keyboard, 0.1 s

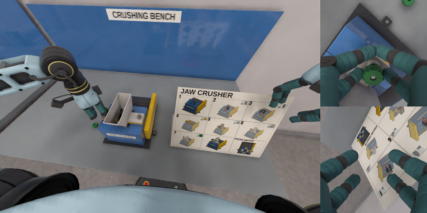R 355 236 174, 1 100 0, -42 0 91, 36, tips 19 -26 131, 19 26 131, -19 26 131, -19 -26 131. L -252 369 249, 0 100 0, -55 -1 83, 0, tips 19 9 127, 19 -4 125, -19 -20 130, -19 19 130. Camera 551, 0 79 61, 100 0 0

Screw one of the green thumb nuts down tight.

L> thumb 0 6 5 index 0 -6 8 middle 0 -5 6 ring 0 4 6
